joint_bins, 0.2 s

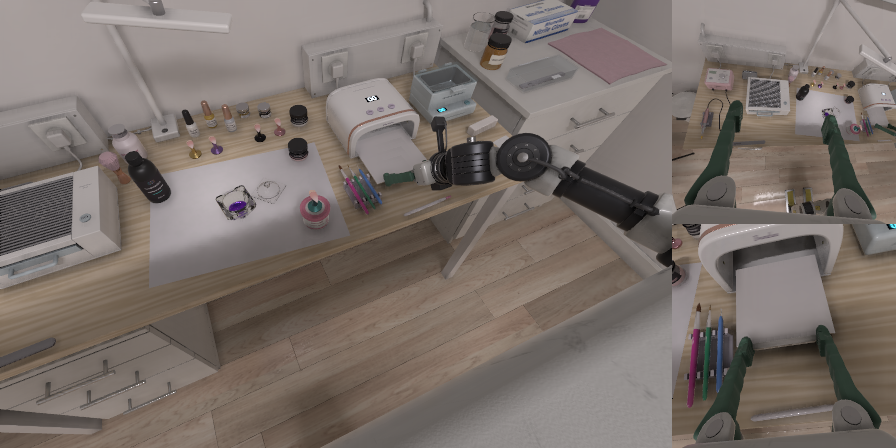R joints 45 51 -28 101 -34 -44 -102, 644 -425 27, 66 0 -75, 0 -100 0, 99. L joints 28 109 34 132 -62 5 -38, 542 404 496, 71 -17 -68, -16 -98 8, 124. Torso joints 421. Camera 193 -28 648, 51 -22 -83, -40 -92 0

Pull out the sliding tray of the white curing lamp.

127 128 128 128 128 129 129 242 128 128 128 128 128 128 128 255 128
